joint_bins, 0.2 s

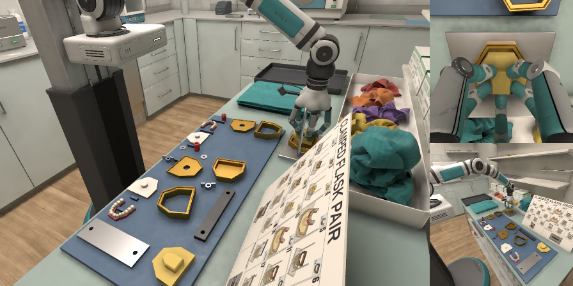R joints 0 72 54 1 57 -28, 755 5 72, -3 2 -100, 88 47 -2, 29, tips 0 -23 146, 22 -6 146, 12 16 146, -15 19 146, -20 -6 146. Torso joints 730. Base. Camera 739 -759 496, -31 78 -54, 94 35 -4

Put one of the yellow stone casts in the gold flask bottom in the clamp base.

128 124 137 127 118 129 23 128 128 128 128 128 128 128 128 128 128 128 128 128 128 128 128 128 128 128
